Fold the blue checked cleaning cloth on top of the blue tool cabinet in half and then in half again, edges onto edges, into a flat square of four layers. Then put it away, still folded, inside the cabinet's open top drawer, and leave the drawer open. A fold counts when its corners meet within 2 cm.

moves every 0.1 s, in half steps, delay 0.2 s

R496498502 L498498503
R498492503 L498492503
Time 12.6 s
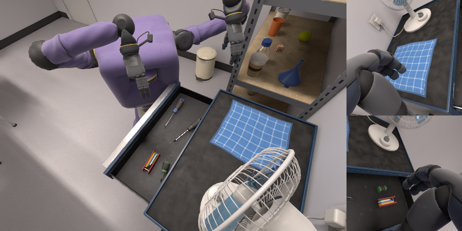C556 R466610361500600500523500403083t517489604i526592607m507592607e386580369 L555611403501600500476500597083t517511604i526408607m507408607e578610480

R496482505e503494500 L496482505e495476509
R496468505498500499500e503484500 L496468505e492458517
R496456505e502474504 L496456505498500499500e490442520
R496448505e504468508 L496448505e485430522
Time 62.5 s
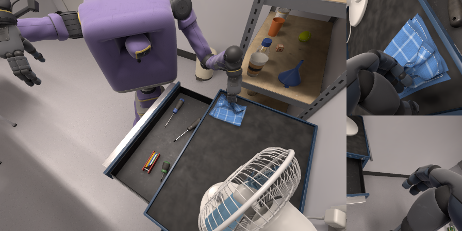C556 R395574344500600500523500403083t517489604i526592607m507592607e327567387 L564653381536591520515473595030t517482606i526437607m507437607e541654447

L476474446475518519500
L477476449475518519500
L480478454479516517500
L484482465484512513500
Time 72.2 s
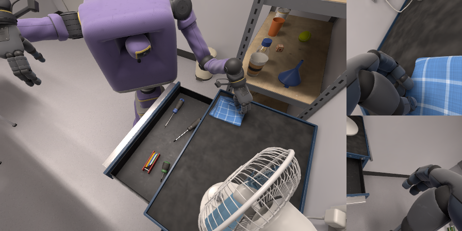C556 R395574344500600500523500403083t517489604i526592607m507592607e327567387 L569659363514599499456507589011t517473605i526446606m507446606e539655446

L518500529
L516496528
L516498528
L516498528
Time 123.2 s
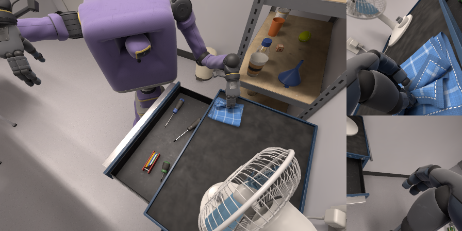C556 R395574344500600500523500403083t517489604i526592607m507592607e327567387 L560660371516596476510523597000t517468606i526453607m507453607e536660464

L501496506516498502500i500491500m500491500
L499496507516498502500t500504500i500496500m500496500
L499496507516498502500t500501500
L501496506509498502500
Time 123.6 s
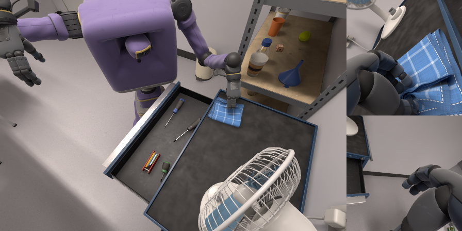C556 R395574344500600500523500403083t517489604i526592607m507592607e327567387 L560660373515598490507509599024t517480606i526440606m507440606e540658459

hold
L499498504
L499498504500500500500
hold
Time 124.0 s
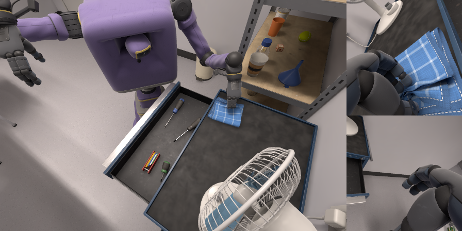C556 R395574344500600500523500403083t517489604i526592607m507592607e327567387 L560660373514599494506505600025t517480606i526440607m507440607e541657458

hold
L498482499t500499500i500501500m500501500
L498468496t500493499i500504499m500502500
L500466487506500502500t500495500i500505500m500505500
L503474477512502507500t500495500i500505500m500505500
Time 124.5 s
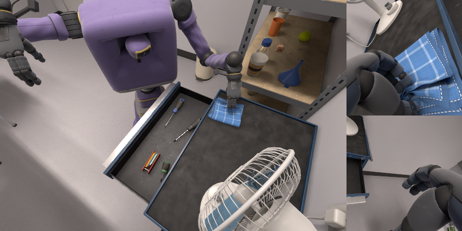C556 R395574344500600500523500403083t517489604i526592607m507592607e327567387 L560659373514599494506505600024t517480606i526440607m507440607e542656457

L506486469517502508500t500497500i500505500m500505500
L506496467518502509500t500496500i500505500m500505500
L504506475514502508500t500493498i500505498m500502499
L503512487508502503500t502482494i500512495m500506498
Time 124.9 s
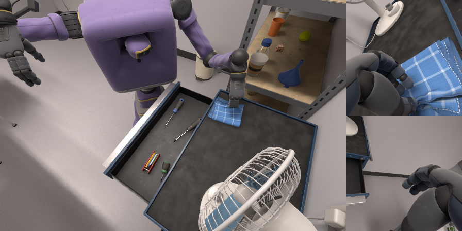C556 R395574344500600500523500403083t517489604i526592607m507592607e327567387 L561654368510599502507497600013t517474606i526445606m507445606e546651448

L501518496t500497499i500503499m500501500
L500522500500500500500t501492497i500507497m500503499
L499526502t499506502i500498501m500497501
L499522502t500498499i500503499m500500501
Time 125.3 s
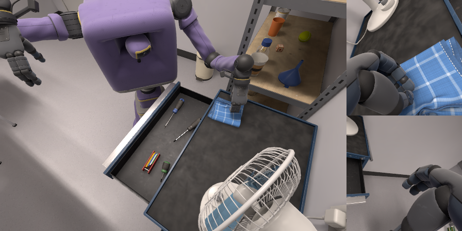C556 R395574344500600500523500403083t517489604i526592607m507592607e327567387 L561657364507599509509490599000t518464603i526452605m507452605e546649444

L500512503t499504502i500499501m500498502
L500502503t500497499i500503499m500501500
Lt499506502i500497501m500497501
Li500497501m500497501
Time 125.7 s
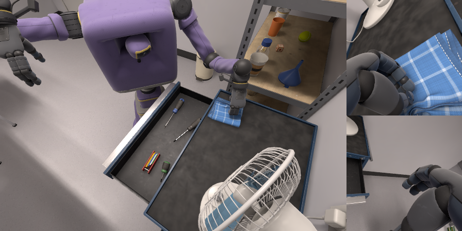C556 R395574344500600500523500403083t517489604i526592607m507592607e327567387 L561661364507599509509490599000t517465604i526452605m507452605e545650445

hold
Lt500503501
hold
hold
L499480502
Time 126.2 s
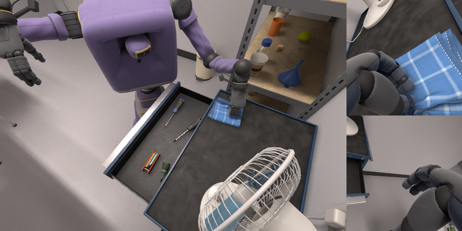C556 R395574344500600500523500403083t517489604i526592607m507592607e327567387 L561661364507599509509490599005t516470605i526449606m507449606e545650445

L499464502t500507500i500494500m500494500
L499458507499494502500t500519500i500482500m500486500e501492483
L501464511499488502500t500523500i500477500m500480500
L500476513497478500500m500484500
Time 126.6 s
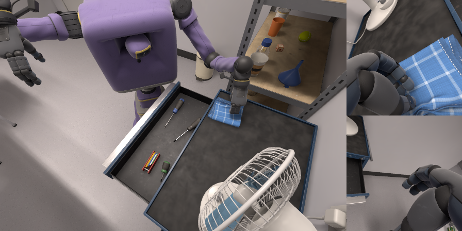C556 R395574344500600500523500403083t517489604i526592607m507592607e327567387 L561657365507599509508490599012t516473605i526446606m507446606e546649444

L500486513496468502500m500489500
L500494513495464503500
L500496513496464502500m500498500
L500496513496464502500
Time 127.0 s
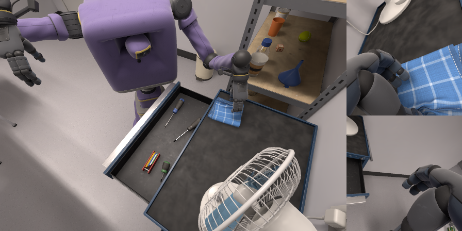C556 R395574344500600500523500403083t517489604i526592607m507592607e327567387 L562652367504600508489493599052t516493605i526426606m507426606e545650444

L502496514496464502500
L500498516496464502500
L500496516496464502500
L500496516494464501500
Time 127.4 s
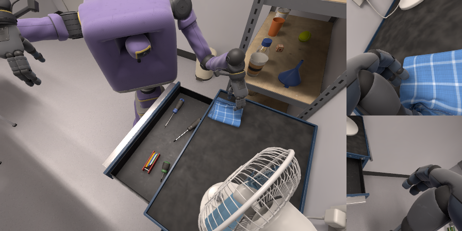C556 R395574344500600500523500403083t517489604i526592607m507592607e327567387 L562652370500600505460496591054t516494605i526425606m507425606e540654445

L500498516494464501500
L500498516496466502500
L500496516496466502500
L500496516496464502500
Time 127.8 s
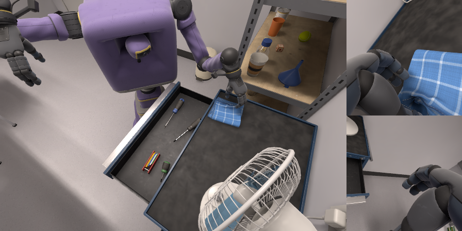C556 R395574344500600500523500403083t517489604i526592607m507592607e327567387 L562652372498600501439498579054t516494605i526425606m507425606e537656446

L500496516496464502500
L499498514496470502500
L501498511497476500500
hold
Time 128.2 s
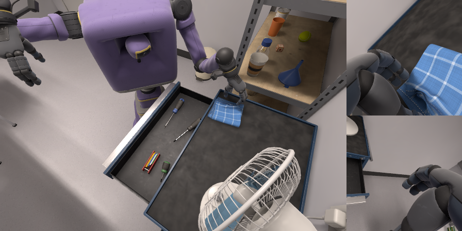C556 R395574344500600500523500403083t517489604i526592607m507592607e327567387 L562652375497600497420499561054t516494605i526425606m507425606e533658445

L500496503500496500500
hold
L500498503
L499500502
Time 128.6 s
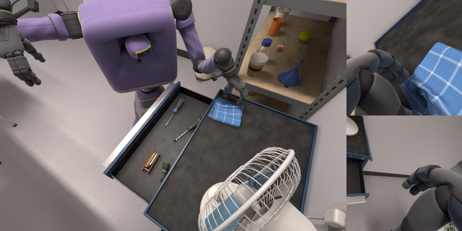C556 R395574344500600500523500403083t517489604i526592607m507592607e327567387 L562652376497600496415500553054t516494605i526425606m507425606e531658445

L497512500500498497500
L494524501501496496500
L494528501501496496500
L496524499501498496500
L497520500
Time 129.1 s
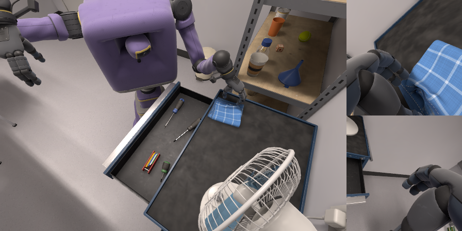C556 R395574344500600500523500403083t517489604i526592607m507592607e327567387 L561654376499600497415501552054t516494605i526425606m507425606e530659446

L499518502
L500518503
L500516503
L500508503
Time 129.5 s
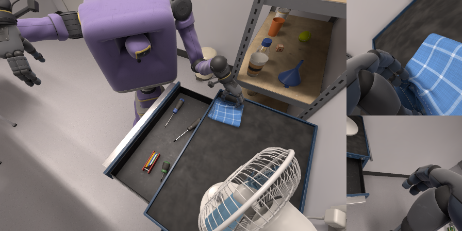C556 R395574344500600500523500403083t517489604i526592607m507592607e327567387 L561660375501600497414502552054t516494605i526425606m507425606e528661449

hold
hold
Lt501504500i500496500m500496500
Lt501517499i500484500m500485500
L502502501t501521497i500484500m500485500
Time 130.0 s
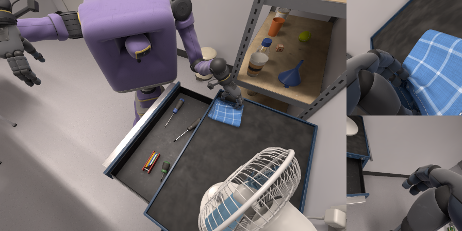C556 R395574344500600500523500403083t517489604i526592607m507592607e327567387 L561662375501600497414502551054t516494605i526425606m507425606e528661450

Lt501520495m500488500
Lt500513495m500494500
Lt500507496m500496500
Lt499499500i500498500
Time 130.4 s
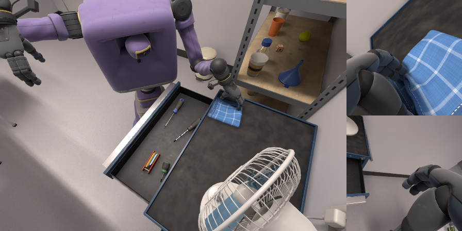C556 R395574344500600500523500403083t517489604i526592607m507592607e327567387 L561662375501600497414502552083t517512604i526411607m507411607e528661450

L499498502t500494503i500499500
Lt501493504m500498500
hold
Lt499496502
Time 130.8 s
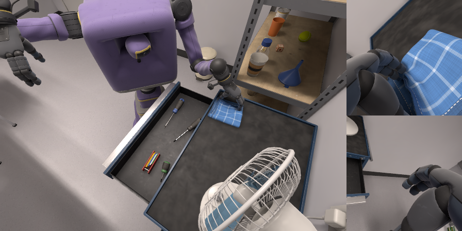C556 R395574344500600500523500403083t517489604i526592607m507592607e327567387 L561662375501600497414502552083t517515602i526407607m507407607e527661450

Li500501500
hold
Lt499497501
Lm500500499
hold
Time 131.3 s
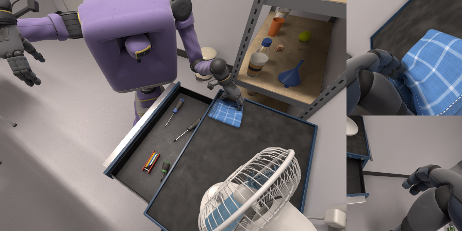C556 R395574344500600500523500403083t517489604i526592607m507592607e327567387 L561662375501600497414502552083t517511604i526407607m507407607e527661450

hold
Lm500501500
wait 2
L500484503
L500468503t500494502i500506500m500506500
L500460503t500488501i500512500m500512500
L499462504500506500500t500488501i500512500m500512500
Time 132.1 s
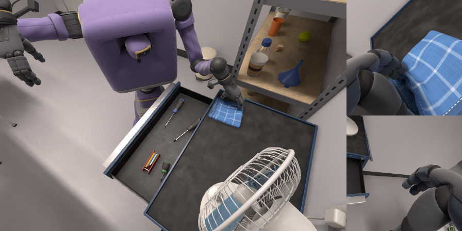C556 R395574344500600500523500403083t517489604i526592607m507592607e327567387 L561660375501600497414502552083t516510605i526408606m507408606e528661450

L496470505501516498500t500489500i500512500m500512500
L496480505501526498500t500491499i500512500m500512500
L495484506502532501500t500490500i500511500m500511500
L495484506502536501500t501488499i500508499m500505499
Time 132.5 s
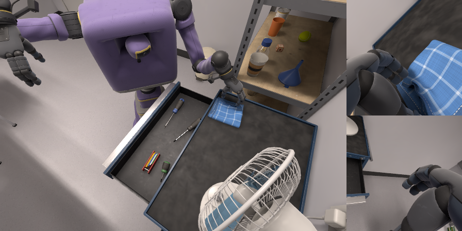C556 R395574344500600500523500403083t517489604i526592607m507592607e327567387 L560654376501600498419502558058t517496606i526422607m507422607e530659447

L495484506502536501500t500496500i500504500m500504500
L495484506503536500500t501492499i500507499m500504500
L494484508503534500500t501483497i500514497m500508499
L495484506500532500500t500502500i500499500m500499500
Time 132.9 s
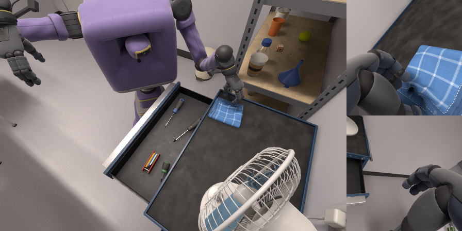C556 R395574344500600500523500403083t517489604i526592607m507592607e327567387 L559651377500600499437501578039t517486605i526431606m507431606e534658449

L495488506500528500500i500496501m500496501
L496490505502522501500i500494501m500494501
hold
hold
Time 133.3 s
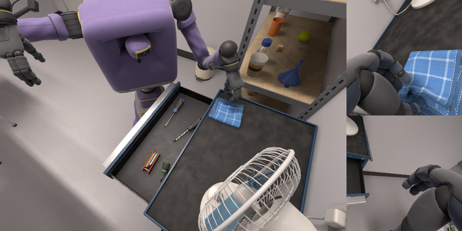C556 R395574344500600500523500403083t517489604i526592607m507592607e327567387 L558648378500600500456500590036t517485605i526433606m507433606e538657450

L500498503500500500500
hold
L500498503500502500500t500493500i500506500m500506500
L502500494500508500500t500487500i500512500m500512500
L504504485503516500500i500512500m500512500
L506506477504524498500t500489500i500512500m500512500
